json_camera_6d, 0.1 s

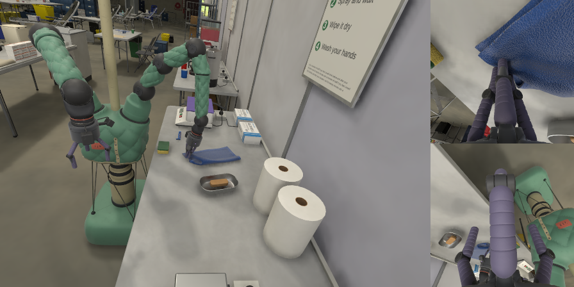R -438 55 754, -14 84 52, -99 -8 -14, 102. L -160 70 1265, -35 79 49, 91 15 40, 7. Camera 759, 14 -84 -52
{"right": {"position": [-0.438, 0.055, 0.754], "rotation": [0.078, 0.533, -0.843, -0.987, -0.078, -0.140], "gripper": 0.102}, "left": {"position": [-0.160, 0.070, 1.265], "rotation": [-0.237, -0.587, 0.774, 0.906, 0.155, 0.395], "gripper": 0.007}}

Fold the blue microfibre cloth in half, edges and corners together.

{"right": {"position": [-0.438, 0.056, 0.754], "rotation": [0.078, 0.532, -0.843, -0.987, -0.077, -0.140], "gripper": 0.102}, "left": {"position": [-0.161, 0.071, 1.265], "rotation": [-0.237, -0.587, 0.774, 0.905, 0.156, 0.395], "gripper": 0.046}}
